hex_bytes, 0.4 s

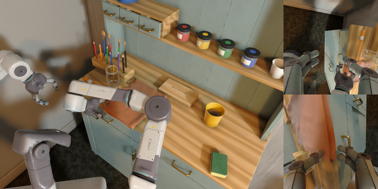R -179 899 758, 45 74 50, -52 67 -53, 36, tips 0 -27 145, 12 26 147, -12 26 146. L -419 767 727, 21 94 27, 57 -34 74, 61, tips 0 39 145, 12 -38 147, -12 -39 147. Camera 1727, 1 72 69, 100 -2 0

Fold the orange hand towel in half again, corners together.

7FA7247D6800800800B71800800800800800800800800800800800800800800800859800800800800800800800800800
